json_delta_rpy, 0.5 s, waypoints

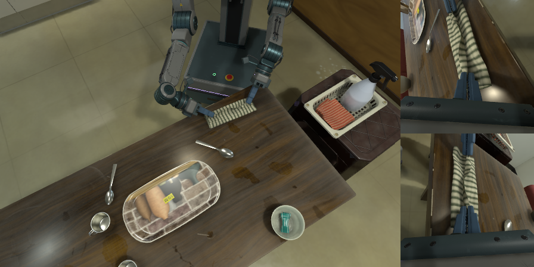R 601 41 526, -11 84 -54, 56 50 66, 2. L 496 183 527, 72 -20 -66, -69 -15 -71, 2. Camera 1104 171 1418, -41 -15 -90, -28 96 -3

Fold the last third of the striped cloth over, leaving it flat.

{"right": {"position": {"x": -2.4, "y": -1.6, "z": -0.8}, "rotation": {"roll": -2.0, "pitch": 3.9, "yaw": -0.6}, "grip": 0.15}, "left": {"position": {"x": -4.0, "y": -2.7, "z": -0.5}, "rotation": {"roll": -3.9, "pitch": 3.7, "yaw": 0.5}, "grip": 0.16}}
